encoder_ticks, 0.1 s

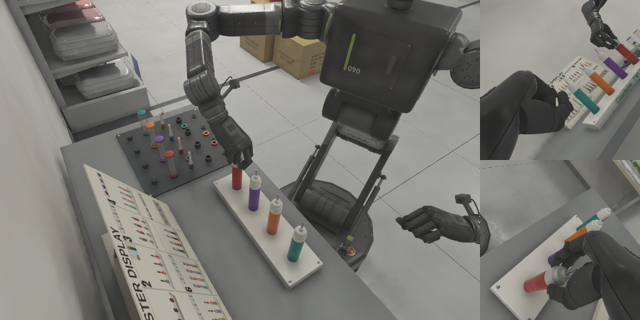R joints 88 57 -94 101 115 -57 -52, 440 -186 135, -1 0 -100, 6 100 0, 22, tips 15 27 124, 24 64 126, 6 64 125, -10 40 60, -21 40 54. L joints 10 82 -47 111 28 38 20, 387 250 117, 55 -57 -61, -25 58 -77, 0, tips 35 -65 102, 21 -42 64, 6 -40 64, -10 -38 59, -22 -37 55. Torso joints 276. Base. Camera 916 159 741, -57 -40 -72, -59 80 2
3052,2695,978,3193,3353,1396,1451,22,15,27,124,24,64,126,6,64,125,-10,40,60,-21,40,54,2158,2983,1516,3307,2365,2483,2274,0,35,-65,102,21,-42,64,6,-40,64,-10,-38,59,-22,-37,55,276,0,0,2048

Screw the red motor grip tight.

3085,2746,926,3299,3175,1528,1788,8,17,43,120,22,53,123,5,57,123,-10,41,58,-21,41,52,2159,2981,1515,3305,2363,2482,2275,0,35,-65,101,21,-42,64,6,-40,64,-10,-38,59,-22,-37,55,277,0,0,2048
